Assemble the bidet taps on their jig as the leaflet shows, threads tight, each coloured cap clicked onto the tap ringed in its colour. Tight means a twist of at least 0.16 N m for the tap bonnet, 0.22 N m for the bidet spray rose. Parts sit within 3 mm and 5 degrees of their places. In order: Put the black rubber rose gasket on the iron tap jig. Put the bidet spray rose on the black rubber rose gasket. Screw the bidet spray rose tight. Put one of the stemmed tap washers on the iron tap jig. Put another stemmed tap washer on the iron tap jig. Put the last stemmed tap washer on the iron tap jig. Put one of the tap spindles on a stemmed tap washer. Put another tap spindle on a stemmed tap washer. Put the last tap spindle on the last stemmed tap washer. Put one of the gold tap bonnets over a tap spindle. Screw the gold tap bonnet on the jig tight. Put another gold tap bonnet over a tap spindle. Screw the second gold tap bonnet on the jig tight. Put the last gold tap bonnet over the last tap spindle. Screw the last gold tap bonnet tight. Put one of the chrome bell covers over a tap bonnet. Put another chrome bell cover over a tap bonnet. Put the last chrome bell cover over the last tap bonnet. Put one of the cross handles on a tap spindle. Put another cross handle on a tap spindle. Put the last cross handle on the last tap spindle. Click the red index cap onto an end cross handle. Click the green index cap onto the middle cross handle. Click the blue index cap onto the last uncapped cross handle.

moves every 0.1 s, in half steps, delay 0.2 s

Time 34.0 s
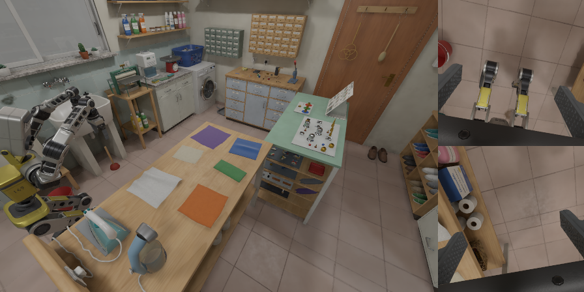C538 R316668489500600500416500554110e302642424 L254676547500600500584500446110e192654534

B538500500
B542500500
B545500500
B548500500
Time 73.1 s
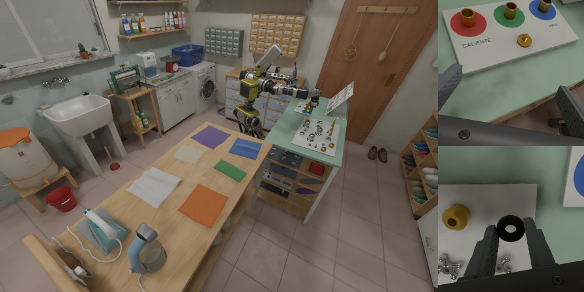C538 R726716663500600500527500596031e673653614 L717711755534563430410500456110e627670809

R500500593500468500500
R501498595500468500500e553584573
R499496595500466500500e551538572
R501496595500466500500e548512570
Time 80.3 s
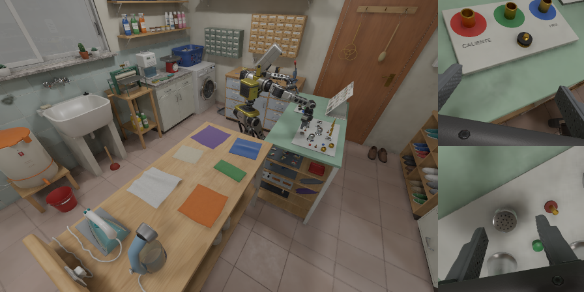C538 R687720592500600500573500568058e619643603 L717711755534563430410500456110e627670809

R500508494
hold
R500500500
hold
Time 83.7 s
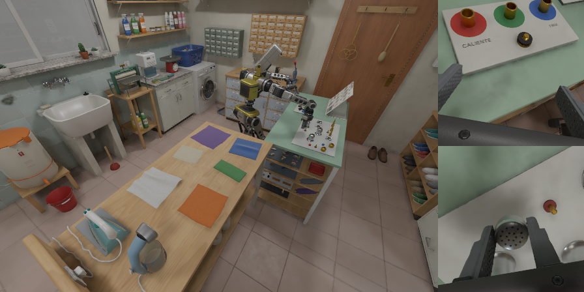C538 R688715598500600499569501573037e619640604 L717711755534563430410500456110e628670809

R528496586502466500500e534508496
R528496588502466500500e540512494
R527496590500468500500e548510494
R527498590500468500500e555510497
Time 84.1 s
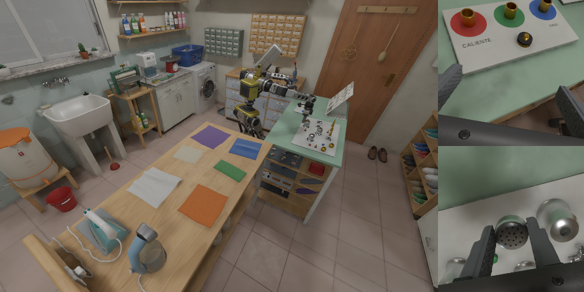C538 R694714617500600500548500587037e627641603 L717712755534563430410500456110e627670809

R526498588500468500500e560514500
R529498590502468500500
R529496592502468500500
R529496592500468500500
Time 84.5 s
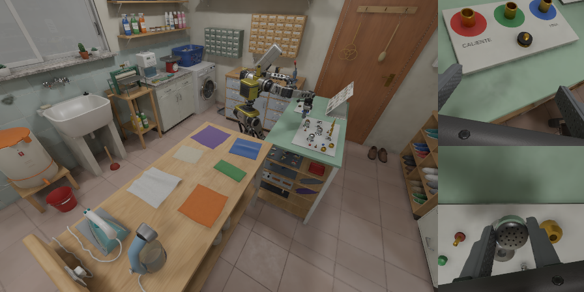C538 R699713634500600499529501596037e636643603 L717712755534563430410500456110e627670809

R527496590500468500500
R527498592500468500500
R527498592500468500500
R527498592500468500500
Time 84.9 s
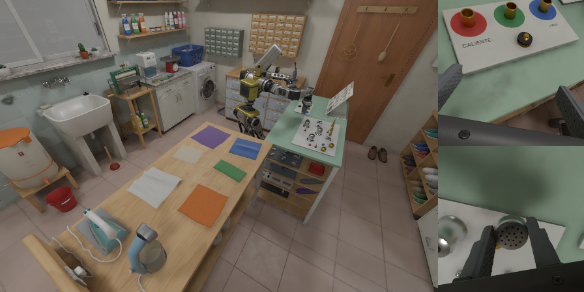C538 R705712654500600499504501600037e654648605 L717711755534563430410500456110e627670809

R525496591502468500500
R525496591502468500500
R526496588500468500500
R528496588500468500500
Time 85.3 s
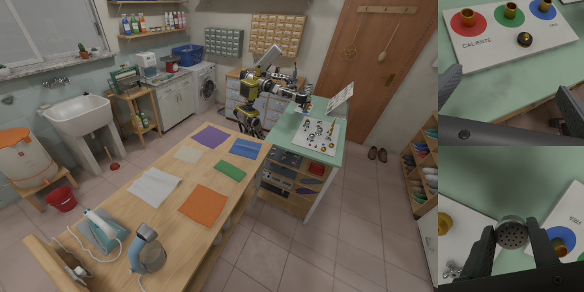C538 R712712677500600500477500597037e677662617 L717711755534563430410500456110e627670809

R529498590500466500500
R529498590500466498500e557528581
R527500590500468498500
R526500588502468500500
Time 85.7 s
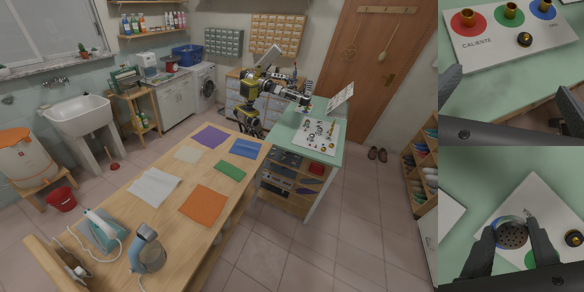C538 R718711697500600500453500588037e692671634 L717711755534563430410500456110e627670809

R526502586502468500500
R522506571500472500500
R515514554500478500500
R509526535501488498500
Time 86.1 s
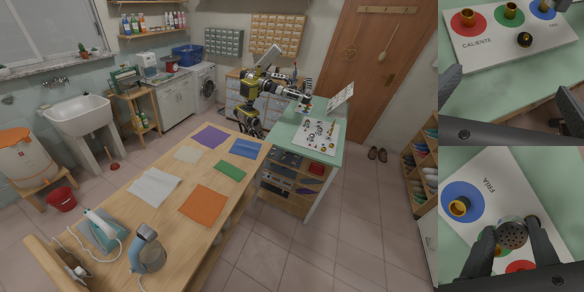C538 R723711714500600500435500576037e699674648 L717711755534563430410500456110e627670809

R507536521
R502542510500500500500
R500542502
R500534498
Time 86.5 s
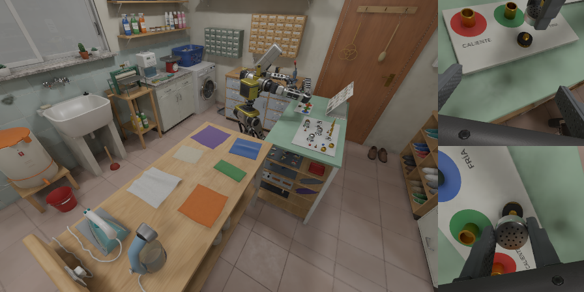C538 R726718723500600500428501569037e701677656 L717711755534563430410500456110e627670809

R500526498
hold
hold
R500500500
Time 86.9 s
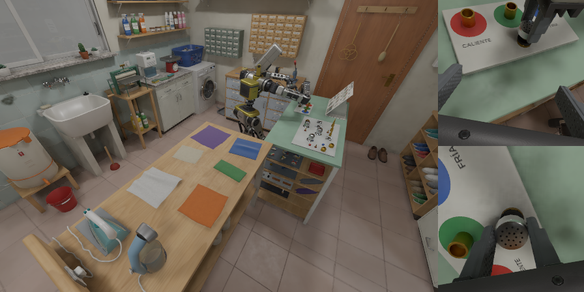C538 R726725723500600500428500569037e700679656 L717711755534563430410500456110e627670809

hold
hold
R498502499
R498506499
R500508498
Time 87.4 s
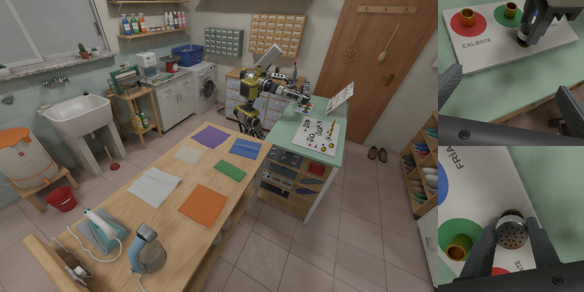C538 R726725722500600500428500569037e700679656 L717711755534563430410500456110e627670809

R500506500
R500506500
R500506498
hold
hold
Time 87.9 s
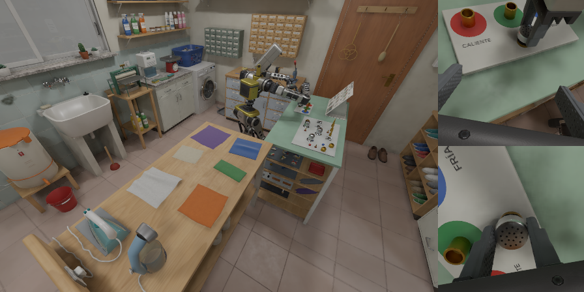C538 R725726722500600500428500569037e700680655 L717711755534563430410500456110e627670809

R500506500500518500500
R500508500500540500500
R500506500500560500500
R500506500500576500500
R500506500500586500500
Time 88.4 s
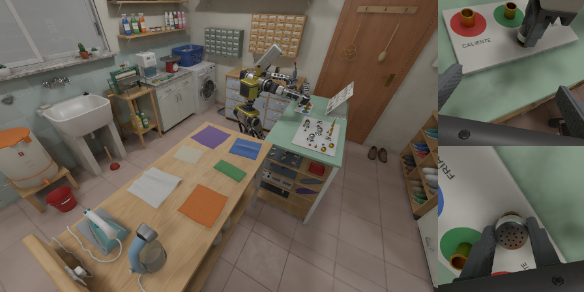C538 R725726723501600500448500586037e700680656 L716711755534563430410500456110e627670809

R500506502500588500500
R500506502500588500500
R500506502500588500500
R500506502500586500500
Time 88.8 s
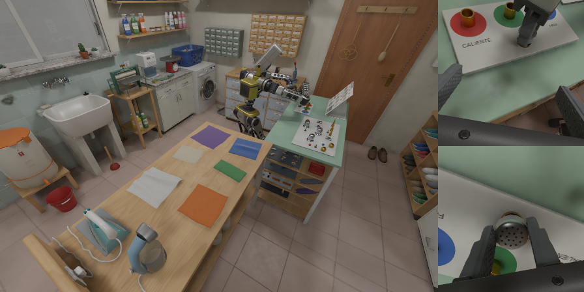C538 R725726723501600500502500600037e700681656 L716711755534563430410500456110e627670809

R500506502500586500500
R502506501500588500500
R502506501502588500500
R502506501502586500500
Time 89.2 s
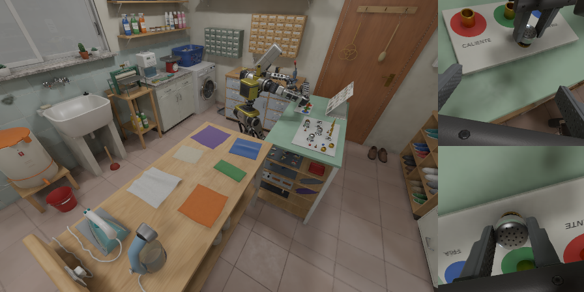C538 R725726723500600499568500573037e699683657 L716711755534563430410500456110e627670809

R502506501500586500500
R502506501500588500500
R502506501500584500500
R502506500500570500500
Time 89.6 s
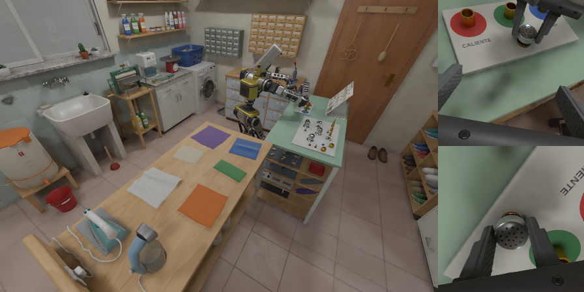C538 R726726724500600500599500517037e699685658 L716711755534563430410500456110e627670809

R502506500500550500500
R500506500500528500500
hold
hold
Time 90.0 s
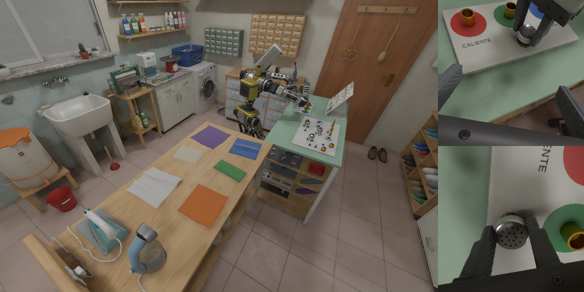C538 R726727724500600500598500479037e699686658 L717711755534563430410500456110e627670809

R500506500500518500500
R502506500500540500500
R502506500500562500500
R502506500500578500500
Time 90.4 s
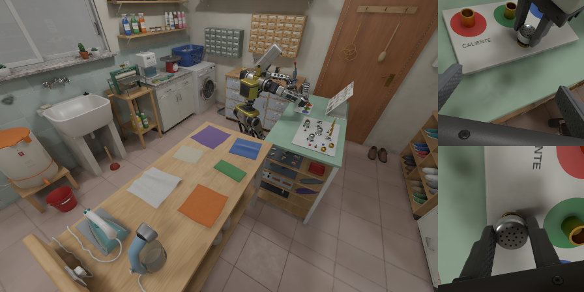C538 R726727724500600500595500469037e699686658 L717711755534563430410500456110e627670809

R502506500500586500500e501498498
R501506498500588500500e503496495
R501506498500588500500
R501506498500588500500
